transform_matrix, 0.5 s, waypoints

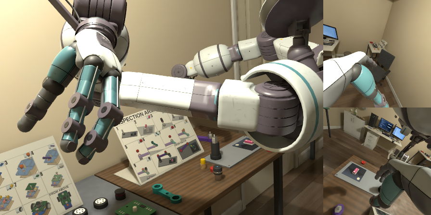R 759 -188 182, 1 -11 -99, -99 -13 1, 61, tips 22 17 153, 34 99 154, 9 99 154. L -49 818 583, -8 71 -70, 99 10 0, 119, tips 21 14 152, 30 -130 154, 6 -130 154. Base. Camera -489 946 720, 79 -55 -27, -59 -80 -10
right matrix: 0.131 -0.991 0.008 0.759 -0.985 -0.131 -0.115 -0.188 0.115 0.007 -0.993 0.182; gripper: 0.061; thumb: 0.022 0.017 0.153; index: 0.034 0.099 0.154; middle: 0.009 0.099 0.154
left matrix: -0.072 0.995 -0.075 -0.049 0.693 0.104 0.713 0.818 0.717 -0.001 -0.697 0.583; gripper: 0.119; thumb: 0.021 0.014 0.152; index: 0.030 -0.130 0.154; middle: 0.006 -0.130 0.154
base: 0.000 0.000 0.000

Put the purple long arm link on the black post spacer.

right matrix: -0.482 -0.874 0.060 0.824 -0.867 0.486 0.108 -0.213 -0.124 0.000 -0.992 0.156; gripper: 0.062
left matrix: -0.072 0.995 -0.076 -0.048 0.692 0.104 0.714 0.818 0.718 -0.001 -0.696 0.583; thumb: 0.021 0.013 0.152
